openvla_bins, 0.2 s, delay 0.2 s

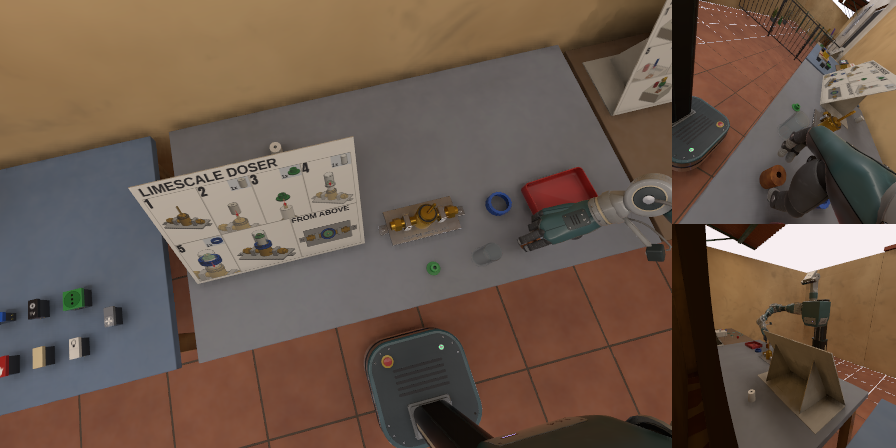R 472 39 788, 1 27 96, -97 24 -6, 45, tips 15 17 124, 24 77 125, 7 77 125, -10 39 65, -21 39 59. Base. Camera 832, -1 -27 -96

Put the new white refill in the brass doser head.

128 128 128 128 128 128 121 128 128 128 128 128 128 128 128 128 128 128 128 128 128 128 128 128 128
